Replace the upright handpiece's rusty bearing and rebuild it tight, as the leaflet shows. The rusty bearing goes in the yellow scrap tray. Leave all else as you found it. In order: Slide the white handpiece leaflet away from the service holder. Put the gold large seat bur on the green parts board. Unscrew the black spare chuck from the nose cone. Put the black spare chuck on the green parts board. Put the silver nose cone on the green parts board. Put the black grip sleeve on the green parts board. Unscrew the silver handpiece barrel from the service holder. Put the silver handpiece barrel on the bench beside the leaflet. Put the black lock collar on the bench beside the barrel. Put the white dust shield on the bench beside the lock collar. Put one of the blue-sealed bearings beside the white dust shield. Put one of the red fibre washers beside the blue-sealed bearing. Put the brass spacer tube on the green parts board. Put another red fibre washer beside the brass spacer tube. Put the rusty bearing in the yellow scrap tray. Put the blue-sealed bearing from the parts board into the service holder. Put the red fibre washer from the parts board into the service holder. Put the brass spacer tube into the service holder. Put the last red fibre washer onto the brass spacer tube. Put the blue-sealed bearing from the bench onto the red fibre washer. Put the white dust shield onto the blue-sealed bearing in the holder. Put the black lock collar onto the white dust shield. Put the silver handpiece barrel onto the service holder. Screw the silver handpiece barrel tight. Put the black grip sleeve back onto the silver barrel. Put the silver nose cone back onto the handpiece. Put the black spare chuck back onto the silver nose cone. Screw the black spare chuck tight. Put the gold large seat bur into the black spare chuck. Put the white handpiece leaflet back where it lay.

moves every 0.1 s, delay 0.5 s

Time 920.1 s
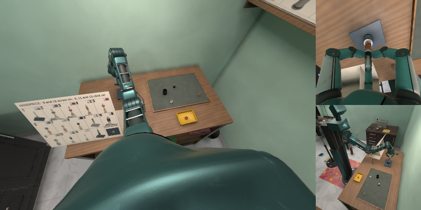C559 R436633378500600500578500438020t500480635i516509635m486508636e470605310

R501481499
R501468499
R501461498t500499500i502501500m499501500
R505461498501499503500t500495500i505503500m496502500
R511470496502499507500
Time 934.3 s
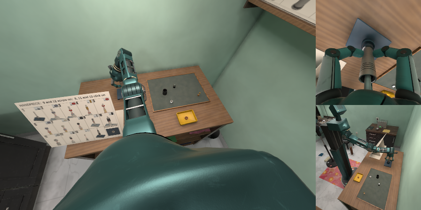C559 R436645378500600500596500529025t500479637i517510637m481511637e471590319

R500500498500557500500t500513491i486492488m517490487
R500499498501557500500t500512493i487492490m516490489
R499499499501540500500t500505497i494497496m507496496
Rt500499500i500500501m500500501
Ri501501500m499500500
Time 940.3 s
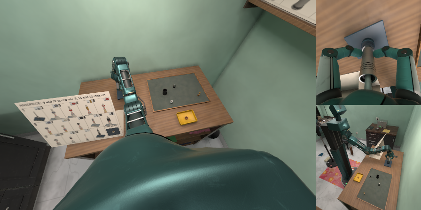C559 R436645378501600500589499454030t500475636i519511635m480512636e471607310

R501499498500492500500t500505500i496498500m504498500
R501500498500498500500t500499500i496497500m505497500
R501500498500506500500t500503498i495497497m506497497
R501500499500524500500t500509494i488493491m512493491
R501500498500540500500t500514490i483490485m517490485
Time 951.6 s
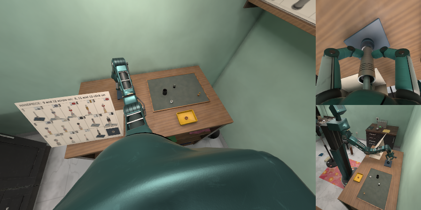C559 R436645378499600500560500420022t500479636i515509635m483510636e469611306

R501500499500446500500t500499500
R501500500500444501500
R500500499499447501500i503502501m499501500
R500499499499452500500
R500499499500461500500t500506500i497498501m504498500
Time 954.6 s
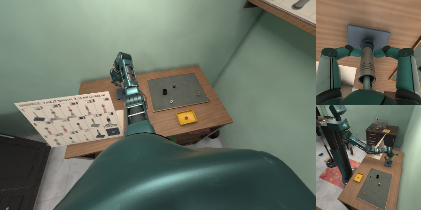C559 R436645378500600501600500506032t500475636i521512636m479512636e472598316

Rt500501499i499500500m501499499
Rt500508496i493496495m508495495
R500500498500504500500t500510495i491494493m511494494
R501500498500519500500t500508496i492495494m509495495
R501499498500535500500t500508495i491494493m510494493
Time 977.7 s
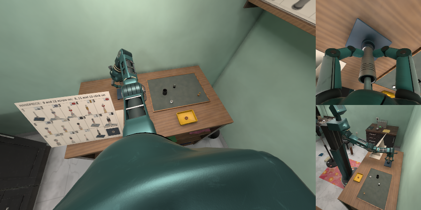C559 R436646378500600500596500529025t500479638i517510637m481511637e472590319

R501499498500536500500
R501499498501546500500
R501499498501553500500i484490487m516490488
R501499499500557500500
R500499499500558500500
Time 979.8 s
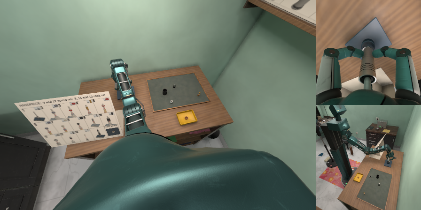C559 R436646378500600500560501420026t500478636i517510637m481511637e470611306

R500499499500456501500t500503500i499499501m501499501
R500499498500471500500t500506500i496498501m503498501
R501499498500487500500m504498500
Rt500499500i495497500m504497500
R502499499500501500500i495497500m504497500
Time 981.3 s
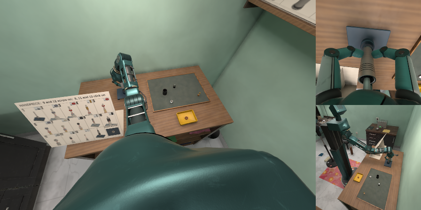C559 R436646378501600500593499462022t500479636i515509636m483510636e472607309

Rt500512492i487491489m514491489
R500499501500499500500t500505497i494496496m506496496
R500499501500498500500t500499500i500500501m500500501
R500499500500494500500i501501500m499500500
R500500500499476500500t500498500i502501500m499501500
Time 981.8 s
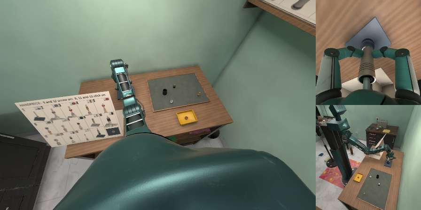C559 R436646378500600500558500418022t500479636i515509636m483510636e469612305

R500500500499456500500t500498500i502501499m498501499
R500500499500445500500t500496499i503501499m497502499
R501500499500443500500t500498500
R500500499500447500500i503502500
R500499499499453501500
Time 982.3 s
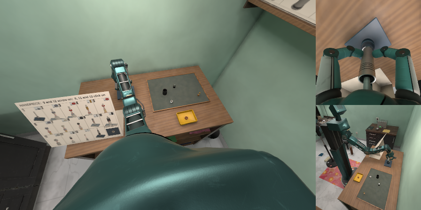C559 R436646378500600500568500427026t500477636i517510637m481511637e470611306

R500499498499463501500t500506501i496498501m503498501
R501499498500480501500t500506500i496498501
R501499498500493500500t500505500i496498500m504498500
Rt500499499i495497500m504497500
R501499498500507500500m500500499
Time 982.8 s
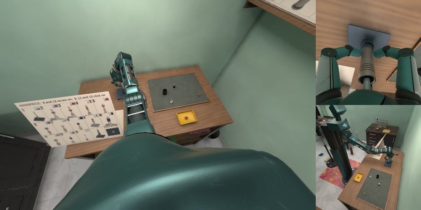C559 R436646378501600500599499510033t500474636i520512636m478513636e472596316

R501500498500524500500t500503498i497498498m503498498
R501500498500539500500t500509495i491495492m510494493
R500500497500546500500t500514492i485491487m516490488
R500499498501548501500t500514491i484491486m517490487
R500499498501549501500t500513492i485491488m516490488
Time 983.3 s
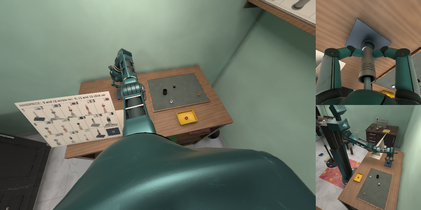C559 R436646378500600500597500525025t500477637i516509638m481511637e472591319

R500499499501544500500t500514491i484490486m517490487
R499499499500527500500m517490487
R499499499t500514491i484490487m517489487
Ri484490487m517489487
R499499499501501500500
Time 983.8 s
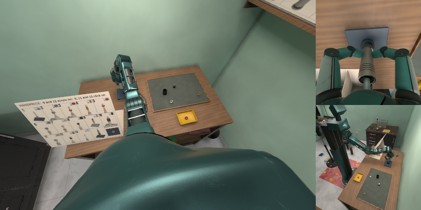C559 R436646378500600500587500451022t500479636i515509636m483510636e472608309

hold
hold
R499499499500512500500
R499499499500521500500
R499499500500517500500
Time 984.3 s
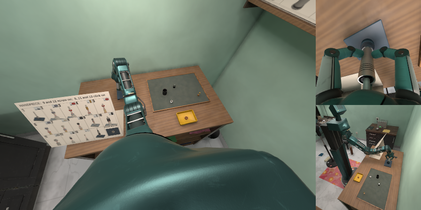C559 R436646378500600500574500432022t500479636i515508636m482510636e470610307

Ri484490487m517489486
Ri484490487m517489486
Ri484490487m517488486
Rt500510494i488492491m514491490
Rt500504498i495497497m505497497
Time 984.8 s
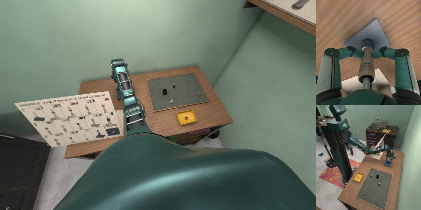C559 R436646378500600500560500420022t500479636i515508636m482510636e469611306

Rt500499500i501500500m500500501
R499500500t500499500m499501500
Rt500498500i502501500m499501500
Rt500497499m499501499
Rt500494500i506503500m496502500
Ri510506500m493504499
Ri508505500m495503500
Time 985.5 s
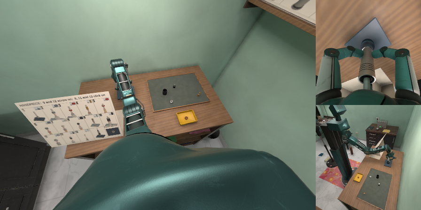C559 R436646378500600500559500419025t500478637i516509636m481511637e469611306

Ri504502500m498501500
Rt500499500
hold
R501498499
R501489499
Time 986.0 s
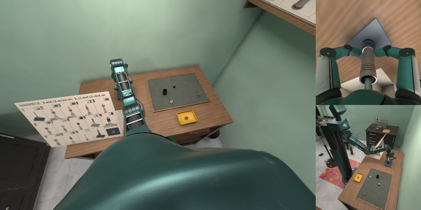C559 R436646378500600500558500419041t500472637i525514636m475515636e469611305

R500477499
R500462499500499500500
R500453498
R501451499500498500500
R503458499t500498500i502501500m498501500
R510469499
R518482498t500498500
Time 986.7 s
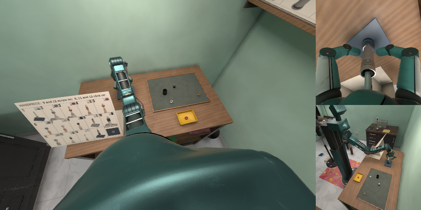C559 R436640378500600500559500419042t500471637i525515636m475515637e468608308

R531495497
R542505497
R550514497
R552519497500501500500
R553521497
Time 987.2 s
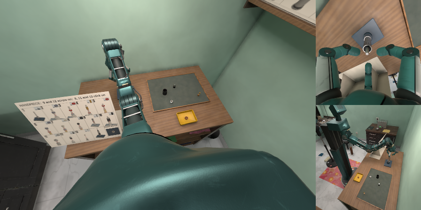C559 R438620378500600500560500420045t500469637i527515636m473515637e468600313

R553521497
R553521497
R553522497499501500500
R553521497
R554522497500501500500
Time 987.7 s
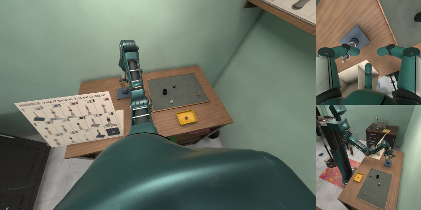C559 R461624377500600501560501420046t500469637i527516636m473516637e483609311

R553522497
R552521497
R546521497500501500500
R537521497
R523520498
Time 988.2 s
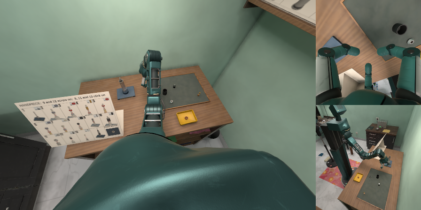C559 R488635376500600500559500419046t500469637i527516636m473516637e498616306

R511518499
R503511499
R501504499
R500500499
hold
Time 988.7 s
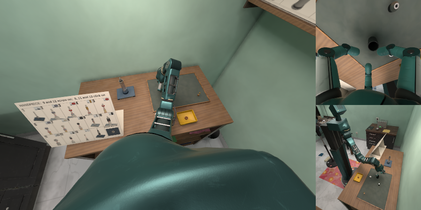C559 R511646375499600500558500418046t500469637i527516636m473516637e508618302

hold
hold
hold
R499499500
hold
hold
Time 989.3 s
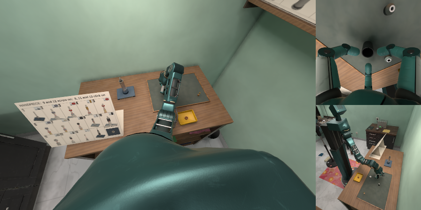C559 R512650375500600500558500418046t500469637i527516636m473516637e508619301

hold
R501510499
R501520498
R501523498
R500517499
R500510499
hold
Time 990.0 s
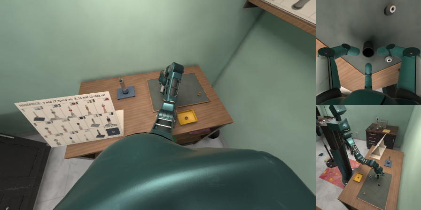C559 R512650375500600500558500418046t500469637i527516636m473516637e508619301

hold
Rt500501500i498499500m503499500
Rt500504500i496498500m504497500
Ri496498500m504497500
Rt500505500i496498500m504497500
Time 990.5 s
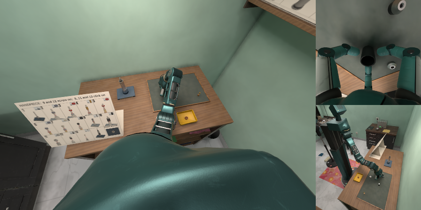C559 R512659375499600500558500418046t500469637i527516636m473516637e508621299

Rt500504500i496498500m504497500
Rt500504500i496498500m504497500
Rt500503500i496498500m505497500
Rt500499500i499500500m501500500
Rt500501498i496498497m504498497
Rt500505496i492495494m508496494
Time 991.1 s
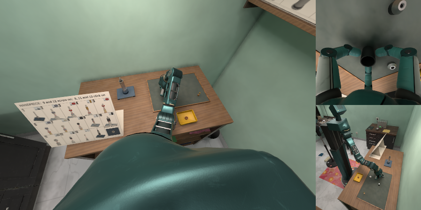C559 R512659375499600500558500418035t500474636i523513636m478513637e508621299

Rt500507496i490494494m510494493
hold
hold
R498488499
R494477499
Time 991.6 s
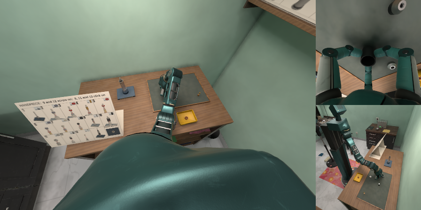C559 R512659375499600500558500418029t500476636i520511635m481511636e508621299

R482468500500498499500
R468467500500496500500
R457467501500495500500
R452469501500495500500
R450470501500495500500
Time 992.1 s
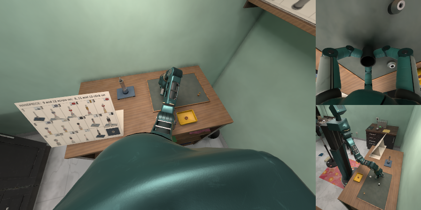C559 R511654375500600500558500418028t500476635i519511635m482511635e507621300

R449469501500495500500
R449469501500495500500
R450470501500495501500
R450470501499494501500
R449470501499494500500
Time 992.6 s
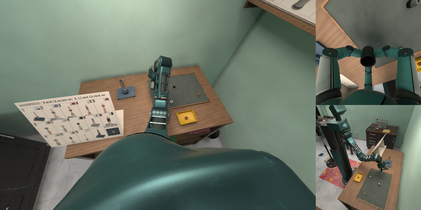C559 R491638376500600500564500423028t500476635i519511635m482511635e498616306

R448471501500495500500
R447475500501495501500
R448484500501494501500
R450493501500494500500
R461499501500496500500i492494494m508494495
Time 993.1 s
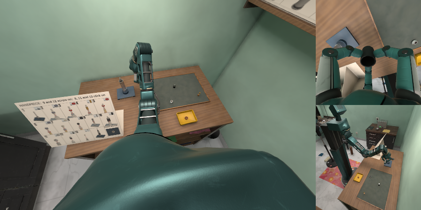C559 R464623377500600500571500430028t500476635i519511635m482511635e484606313

R474500500501497500500i492494494m508494495
R488501499i492494494m508494495
R496500499t500503499i495495497m505496498
Ri495495497m505496498
Rt500504498i495495497m505496497
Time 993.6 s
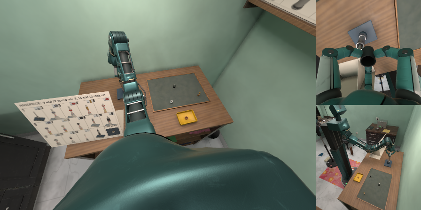C559 R439616378500600499577499437028t500476635i519511635m482511635e470596316

Ri495495497m505496497
Ri495495497m505495497
R501503498500500501500i495495497m505495497
R501509497499500503500i495495497m505495497
R501515497i495495497m505495497
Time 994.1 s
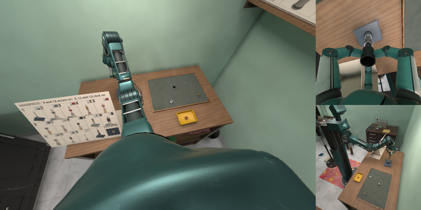C559 R436616378500600500578500438028t500476636i519511636m482511636e468596315

R501519498i495495497m505495497
R500517498i495495497m505495497
R500514498i495495497m505495497
R500508499i495495497m505495497
Ri495495497m505495497
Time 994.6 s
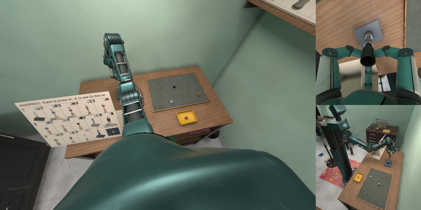C559 R436619378498600499578501438028t500476636i519511636m482511636e469598314

Ri495495497m505495497
Ri495495497m505495497
Ri495495497m505495497
R501501498i495495497m505495497
R501504498i495495497m504495497
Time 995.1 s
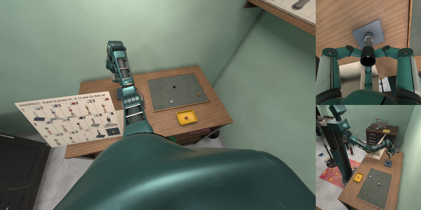C559 R436625378498600499578501438028t500476636i519511636m482511636e470601313

R501508499i495495497m504495497
R501513499i495495497m504495497
R501516499i495495497m504495497
R501518499i495495497m504495497
R501519499i495495497m504495497
R501520499i496495497m504495497
R501520499i495494496m505494496
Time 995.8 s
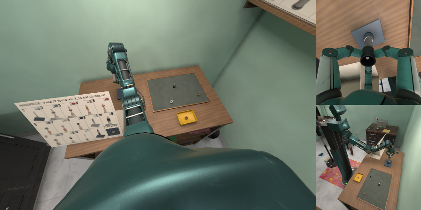C559 R436628378498600499578501438028t500476636i519511636m482511636e470603312

R501520499i495494496m505494496
R501518499t500505497i494494495m506494495
R501515499i496495497m504495497
R501512499i496495497m504495497
R501510499i496494497m504494497
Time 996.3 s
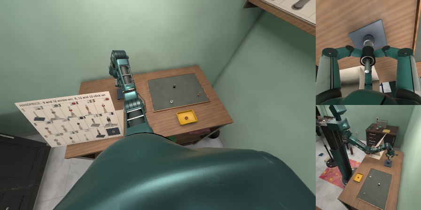C559 R436638378498600499578501438028t500476636i519511636m482511636e471607309

R501507499i494494496m506494496
Ri496495497m504495497
Ri495494496m505494496
Ri496495497m504495497
Ri496495497m504495497
